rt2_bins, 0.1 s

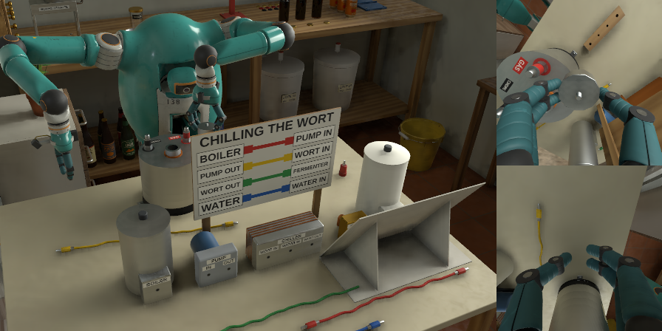R 391 -453 973, 0 0 -100, -100 -9 0, 21, tips 0 -20 146, 12 19 147, -12 18 146. L 418 -16 1053, 1 -1 -100, 75 67 0, 51, tips 0 35 145, 12 -34 146, -12 -33 146. Base. Camera 1815 -509 1877, -76 35 -55, 40 91 2

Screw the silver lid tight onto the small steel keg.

0 128 128 128 128 128 128 212 128 128 128 128 128 128 128 128 128 127 111 129 127 128 135 181 128 128 128 128 128 128 128 128 128 128 128 128
